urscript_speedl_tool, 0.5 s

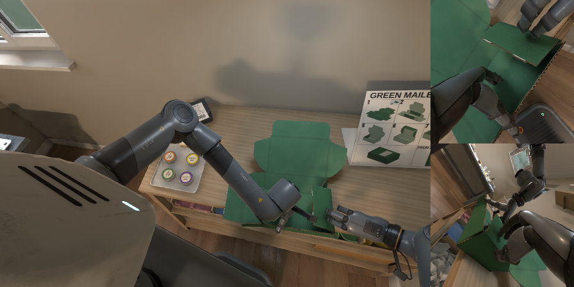R 281 778 206, -26 78 57, -87 -44 21, 32, tips 17 21 124, 25 67 124, 6 72 124, -13 40 67. L 120 824 226, -22 90 -38, -45 -44 -78, 96, tips 17 15 121, 29 -106 123, 6 -111 123, -13 -40 67. Base. Camera 1649, -12 82 56, 99 15 0

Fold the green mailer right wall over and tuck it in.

speedl(in_tool([-0.001, -0.001, 0.001, 0.00, 0.01, -0.02]), a=5) # right
rq_move(158) # right
set_thumb([0.000, 0.000, 0.000]) # right
set_index([0.001, 0.007, 0.002]) # right
set_middle([0.000, 0.000, 0.000]) # right
set_ring([0.000, 0.000, 0.000]) # right
speedl(in_tool([0.000, 0.000, 0.000, 0.00, 0.00, 0.00]), a=5) # left
rq_move(0) # left
set_thumb([0.001, -0.002, 0.001]) # left
set_index([0.000, 0.000, 0.000]) # left
set_middle([0.000, 0.000, 0.000]) # left
set_ring([0.000, 0.000, 0.000]) # left
set_base([0.000, 0.000, 0.000])
